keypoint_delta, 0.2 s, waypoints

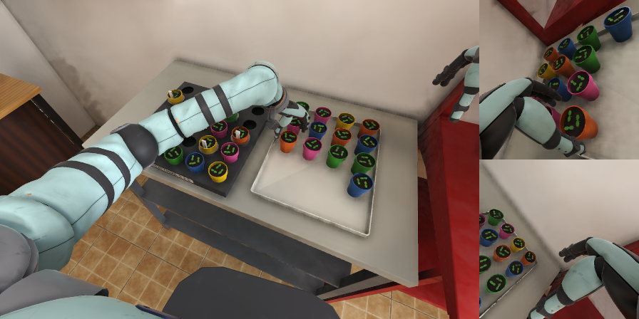R 358 262 316, 0 100 0, 26 0 97, 81, tips 13 -10 103, 18 89 104, 3 89 105. L 132 468 428, 0 100 0, -94 0 -34, 68, tips 13 1 104, 18 -79 105, 3 -80 105. Base. Head 15 50. Camera 550, -2 81 58, 100 2 0

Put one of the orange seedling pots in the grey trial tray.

R500500500499500501499500501 L500516500496500498504500502t500501500i500500500m500500500
